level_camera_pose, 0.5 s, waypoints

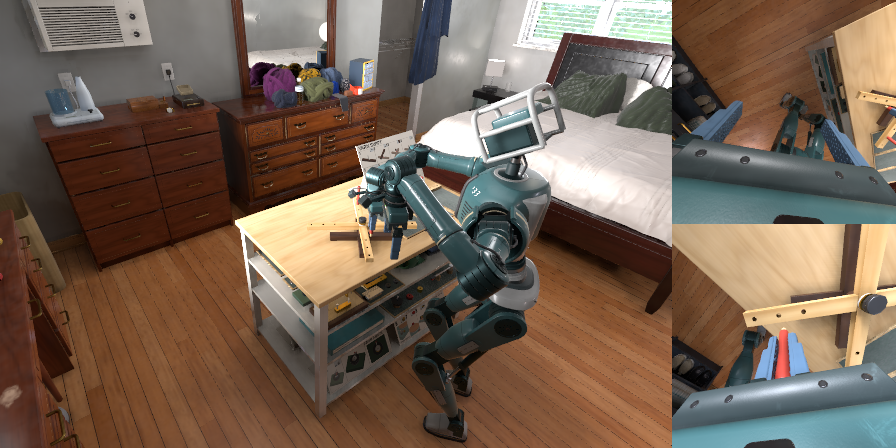R 160 801 1207, 0 100 0, -14 0 99, 13. L 163 591 817, 0 100 0, -3 0 100, 110. Base. Camera 978, 1 55 83, 100 -3 0
R540700552500600500486500599013 L541648454500600500497500600110 B500500500

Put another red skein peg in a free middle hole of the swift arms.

R537710549500600500486500599000
